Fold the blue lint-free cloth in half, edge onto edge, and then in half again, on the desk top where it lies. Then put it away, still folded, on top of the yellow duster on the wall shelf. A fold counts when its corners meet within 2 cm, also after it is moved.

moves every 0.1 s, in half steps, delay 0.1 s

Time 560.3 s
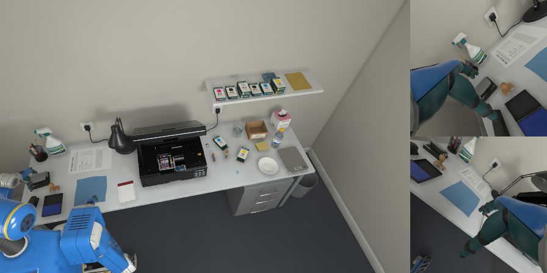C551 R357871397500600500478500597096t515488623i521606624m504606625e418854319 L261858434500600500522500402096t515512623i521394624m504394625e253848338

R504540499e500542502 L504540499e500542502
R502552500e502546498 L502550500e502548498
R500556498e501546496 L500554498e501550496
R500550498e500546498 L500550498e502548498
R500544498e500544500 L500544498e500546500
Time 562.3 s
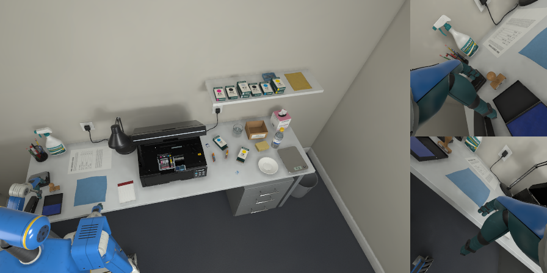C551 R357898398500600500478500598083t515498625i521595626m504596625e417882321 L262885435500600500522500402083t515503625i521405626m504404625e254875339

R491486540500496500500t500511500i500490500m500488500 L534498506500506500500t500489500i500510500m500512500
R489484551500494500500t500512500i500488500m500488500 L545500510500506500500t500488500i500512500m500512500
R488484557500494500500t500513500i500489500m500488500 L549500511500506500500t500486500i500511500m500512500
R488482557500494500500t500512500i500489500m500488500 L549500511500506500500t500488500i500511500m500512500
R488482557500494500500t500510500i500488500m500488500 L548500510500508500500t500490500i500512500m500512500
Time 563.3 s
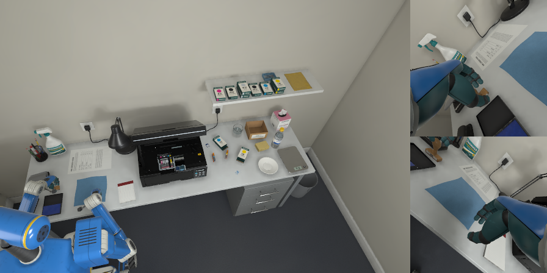C551 R351891425500600500469500595032t515522625i521569626m504570625e408884350 L284886440500600500511500401032t515477625i521431626m504430625e262875345

R486484557500494500500t500502500i500498500m500499500 L547498510500508500500t500498500i500502500m500501500e506492519
R486486555500494500500t500507499i500496499m500496499 L547502510500506500500i500499500e494488521
R488490555500496500500t499498501i500503501m500500501 L546504510500506500500e496488521
R487500551502496500500m500501500 L545512510e509496515
R489512549 L542522509e508496511
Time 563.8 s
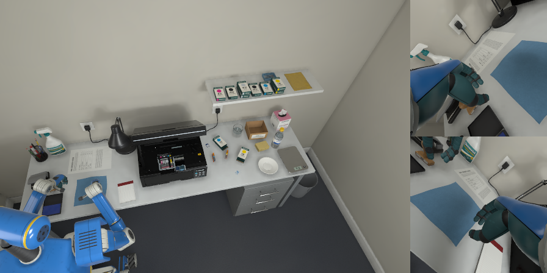C551 R347889439501600500465501594026t515526624i521567625m504568625e404881362 L295888443500600500505500400029t515475625i521431625m504431625e264874350

R490526547 L540530507500502500500e497494509
R490534545t500499500 L536534508e499494508
R489536541 L534536506e509500504
R491534538 L534534506e509500506
R493526530 L527526503e499496508
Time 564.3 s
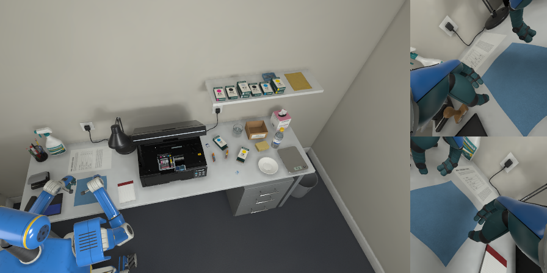C551 R345897450501600500465500594029t515525625i521568626m504569625e402879367 L304897445500600499504499400029t515475625i521431625m504431625e265873352

R494518521 L519518503e492492510
L508506501e493494505
R498500502 Le496498503
hold
hold
hold
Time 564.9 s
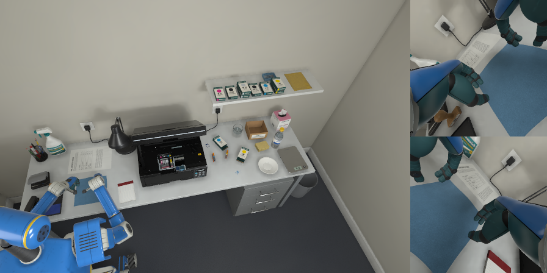C551 R344900453500600500465500594029t515525625i521568626m504569625e401879369 L307899445500600500504500400029t515475625i521431625m504431625e264872353

hold
hold
R499496496 L502496498
R501494496
hold
L500496498
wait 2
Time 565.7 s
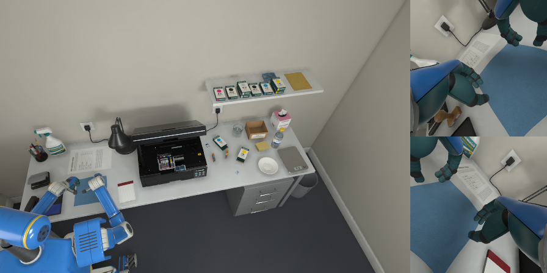C551 R345899453500600500465500594029t515525625i521568626m504569625e401879368 L307899445500600500504500400029t515475625i521431625m504431625e264872353

R498508498 L499508496
R498518498 L499518496
R497534496 L497534496
R499542496 L497542496
R499542496 L499542496
R499532496 L499534496
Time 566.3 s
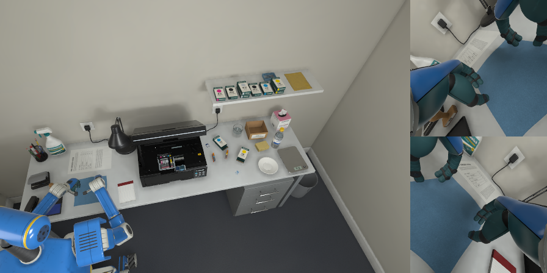C551 R344907453501600500465500594029t515525625i521568626m504569625e401880366 L306906445500600499504499400029t515475625i521431625m504431625e264874350

R498520498 L500520498
R500512498 L500512498
R500508498i500501500
L500506500
R500508498498500500500t501500500i500501500
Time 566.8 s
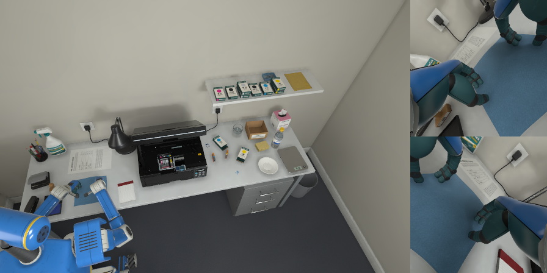C551 R344910453500600501465499594029t514525624i521568625m504569625e401880365 L306910445500600500504500400029t515475624i521431625m504431625e265874350

hold
hold
Rt501505500i500496500m500495500 Lt500495500i500504500m500505500
hold
Ri500495500 Lt500495500i500504500m500505500
Rt500505500i500495500m500495500 Lt500495500i500504500m500505500
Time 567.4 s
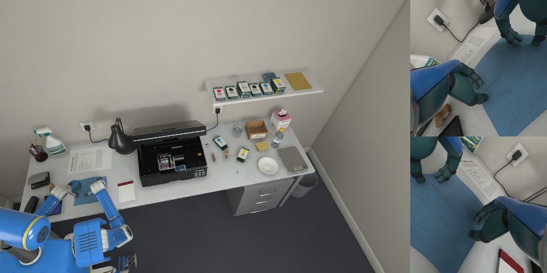C551 R344910453500600501465499594022t515528624i521565625m504565625e401880365 L307910445500600500504500400022t515472625i521435625m504436625e265874350

Ri500495500m500495500 Lt500495500i500504500m500505500
Rt500504500i500495500m500495500 Lt500495500i500504500m500505500
Rt501505500i500495500m500495500 Lt501494500i500504500m500505500
Rt501505500i500495500m500495500 Lt501493499i500504500m500505500
Rt501505500i500495500m500495500 Lt501493499i500505500m500505500
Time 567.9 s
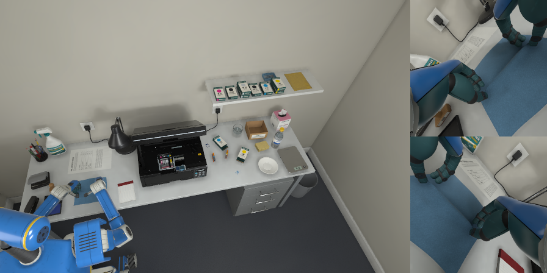C551 R344910453500600500465500594010t515533625i521557625m504557625e401880365 L307910445500600500504500400010t515467625i521441625m504443625e265874350

Rt500506500i500495500m500495500 Lt500493499i500505500m500505500
Rt500506500i500495500m500495500 Li500505500m500505500
Rt500506500i500494500m500495500 Lt500496500i500505500m500505500
Rt500507500i500494499m500495500 Lt500496500i500505500m500505500
Rt500508499m500495499 Lt500495500i500505500m500505500
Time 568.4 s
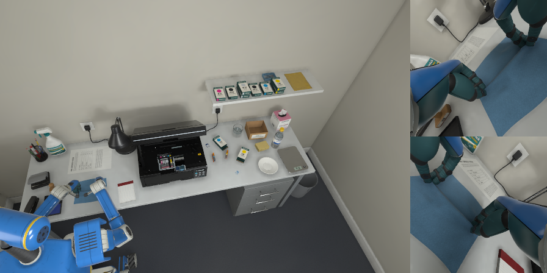C551 R344909453500600500465500594000t515537626i521551626m504551626e401880365 L307910445500600500504500400000t515461625i521448626m504450626e265874350

Rt501506498m500499499 Lt500494500i500505499m500501500
Rt501512496i499493497m500497498 Lt500494498m500502499
Rt502516494i499490496m500496498 Lt501488496i499508497m500504498
Rt502518494i499489496m500495498 Lt501483494i499511496m500506497
R502504502 L498502498m500506497
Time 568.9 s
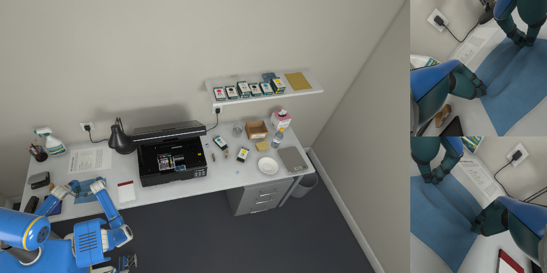C551 R344910453500600500465500594000t515539625i522550625m504549625e401880365 L307910445500600500504500400000t515461625i521450626m504451626e265874350

R502496502498500498500 L498496498498500498500
R502482500493500497500 L498480498494500499500t501483494i498511496m501506497
R500462500491500496500 L500460498490500500500
R501440494487500494500t502517494 L501440494484500501500
R501426486478500492500 L503428485477500498500
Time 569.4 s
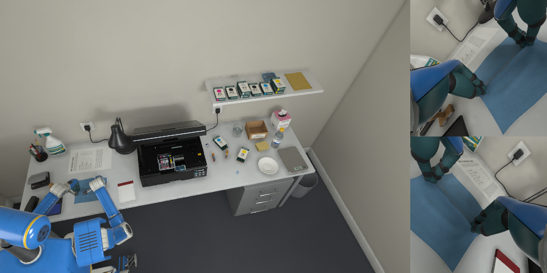C551 R344904452503600494465506593000t515540625i522549625m504548625e400879369 L306904444500600493504493400000t515458625i522452625m504452626e265872353

R503420473472500489500 L508422474469500497500e495460554
R505420462465500486500 L510420464463500499500e487450561
R508430452463500486500e486466555 L508430454459500499500e492454554
R510444443463500486500e499468551 L512446443459500499500e493462542
R510462445467500488500e520468543 L512462445465500498500e491470530
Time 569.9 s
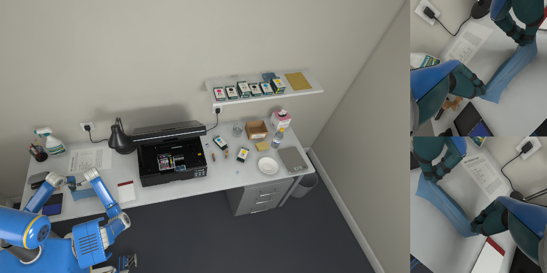C551 R346887442512594467467535588000t514540625i522548625m504548625e396872382 L309887434502594465504465407000t515458625i522452625m504452626e263863365

R508476456476500490500e543462545 L510476453473500499500e487476521
R507488470485500495500e548464538 L505488471484500499500e492486510
Re533478523
hold
hold
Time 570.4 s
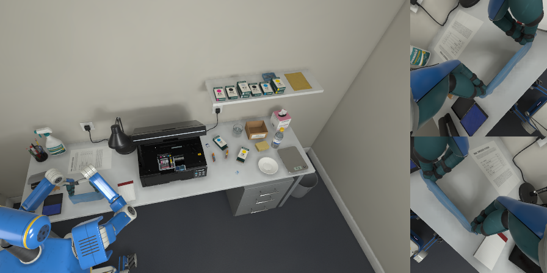C551 R347884435516588456469547583000t514541625i522548625m504547624e404866389 L310884428502588453504453412000t515458625i522452625m504451626e262860368

hold
R498506500498500498500 L498506500498500500500
R499516504e506490509 L499514504e493490505
R497528517496500499500e511482516 L497526517496500501500e488482512
R495534529496500499500e513474526 L493534530496500499500e493480516
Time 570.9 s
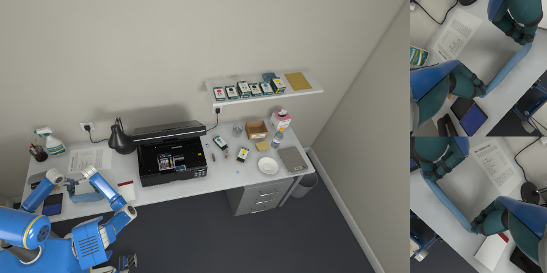C551 R347887437517588455469548582000t514541625i522548625m504547624e405864390 L310887429502587452504452413000t515458625i522452625m504451626e261858369

R491538542e503470530 L489538543
R489536553e491474528 L487538551
R488536557500500500500e478480524 L488536557500500500500
R488538557 L486538555
R487538553 L487536553
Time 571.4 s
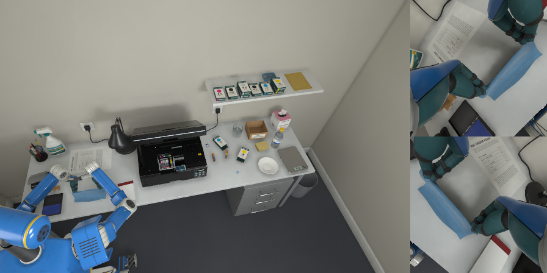C551 R345897450518586453470551581000t514541625i522548625m504547624e402859396 L307896442502586449504449414000t515458625i522452625m504451626e264854374

R490538547 L488538547
R491536540 L489536543
R492532536 L492534536
R493528528 L493528528
R494522521 L496522521
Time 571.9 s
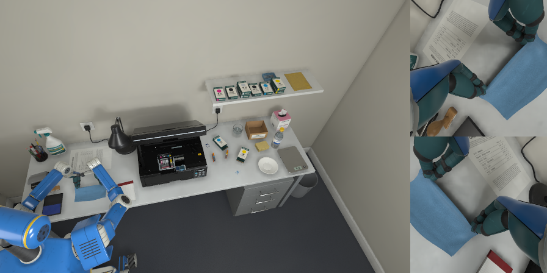C551 R342906460518586453470551581000t514541625i522548625m504547624e395856400 L305906452502586449504449414000t515458625i522452625m504451626e271849379

R496514513 L496514513
R497506507 L497506507
R498500502 L498502500
hold
hold
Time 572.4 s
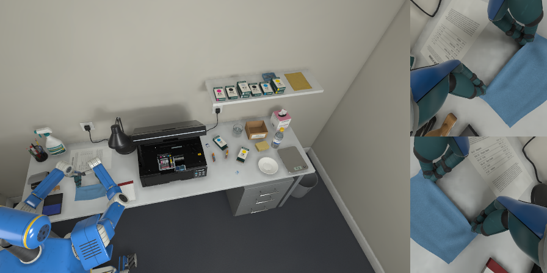C551 R342908462518587453470550581000t514541625i522548625m504547624e394855401 L305908454502586450504450414000t515458625i522452625m504451626e273848380

hold
Rt502510497i499496499m500503501 Lt502488496i498507498m500504498
Rt501485502i500520504m500526505 L500496498t501501499i500494501m500493500
Rt501457501i500546503m500549504 Lt500515500i500482501m500481500
Rt502448498i501551500m500548500 Lt501519499i500478500m500476501
Rt501460496i500542497m501541498 Lt501517500m500483500
Ri499540492m501533496 Lm500493499
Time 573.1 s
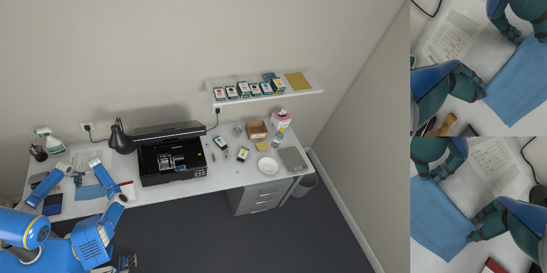C551 R342906462517587454469549582065t515500626i522577629m504582627e394854401 L305908454502587450504450413023t515472624i521435626m504432626e273848380

Ri499540488m501532494
Ri499539486m501532493 Lt500501500
Ri499536485m500530493
Ri500530486m500525494
Rm500521495
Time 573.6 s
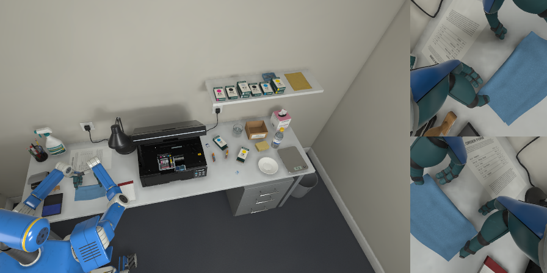C551 R341904462516589457468546583096t515488623i520611621m505607623e395855401 L305907453502587450504450413034t515478624i521429625m504429625e273848381

Ri501512492
Ri501501499m499522497
Ri501496502
Ri501492505m498523497
Ri500486508
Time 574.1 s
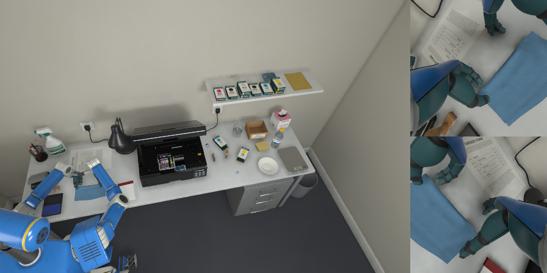C551 R341904463517589458469545584096t515487623i521625614m505605623e395855401 L305907454502587450504450413034t515478624i521429625m504429625e273848381

Ri500485508m498523496 Li500499500
Ri500487507m498522497
Ri500487506 Li500498500
Ri500489504
Ri500496501m498522496
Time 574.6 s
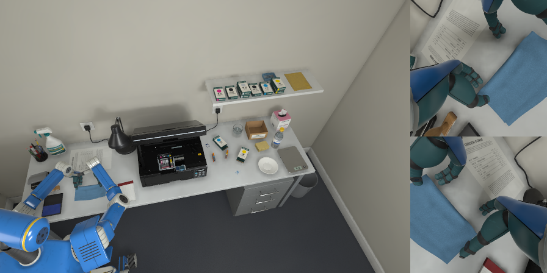C551 R341904463516590459468545584096t515488623i521606624m505604625e395855401 L305907454502587450504450413034t515478624i521429625m504429625e273848381

Ri500501500 Li499499501
Ri500504499
Rm497522496
hold
Li500498500
